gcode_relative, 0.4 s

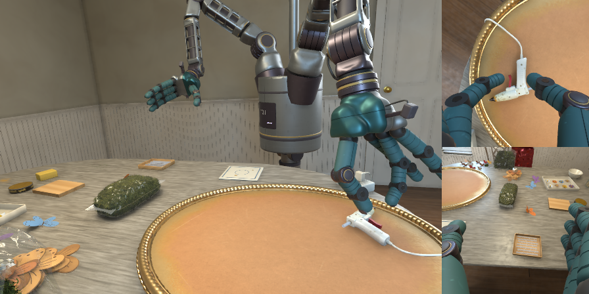R 674 -34 288, 63 65 -41, 73 -68 5, 202, tips 0 -119 232, 37 116 235, 0 116 235, -37 116 235. L 508 863 100, 3 29 -96, 98 -18 -2, 45, tips 0 38 232, 37 -164 206, 0 -35 235, -37 -164 206. Camera 1059 1201 376, -43 -87 -24, -89 46 -6

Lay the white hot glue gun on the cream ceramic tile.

T1 G91 G1 X0.0 Y-0.1 Z0.0
T2 G91 G1 X13.5 Y12.2 Z-20.2 A0.0 B0.0 C0.0 S45.3
